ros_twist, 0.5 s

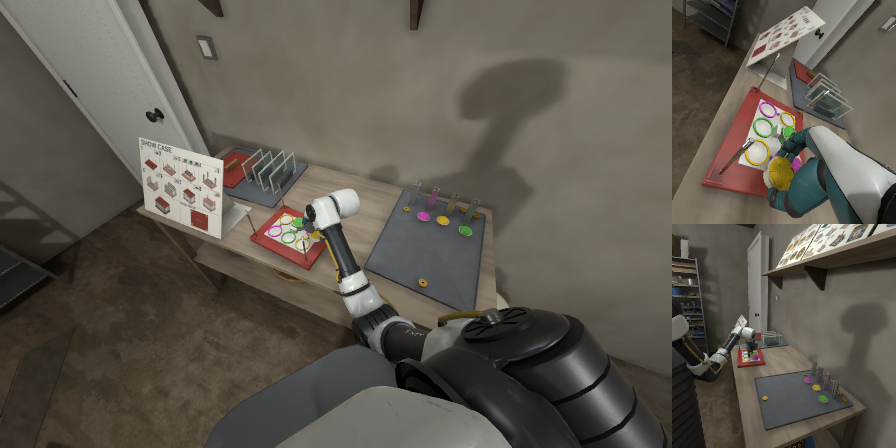R 535 -199 98, 0 1 -100, 95 33 1, 42, tips 16 17 124, 24 74 125, 6 75 125, -10 42 59, -22 40 54. Base. Camera 66 -38 691, 60 -30 -74, -45 -89 0

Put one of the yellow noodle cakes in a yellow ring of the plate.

twist: {linear: {x: 0.045, y: 0.077, z: -0.039}, angular: {x: -0.01, y: -0.01, z: 0.60}}
gripper: {position: 0.028}
thumb: {thumb_x: 0.000, thumb_y: 0.000, thumb_z: 0.000}
index: {index_x: 0.000, index_y: 0.000, index_z: 0.000}
middle: {middle_x: 0.000, middle_y: 0.000, middle_z: 0.000}
ring: {ring_x: 0.000, ring_y: 0.000, ring_z: 0.000}
little: {little_x: 0.000, little_y: 0.000, little_z: 0.000}
cmd_vel: {linear: {x: 0.000, y: 0.000}, angular: {z: 0.000}}
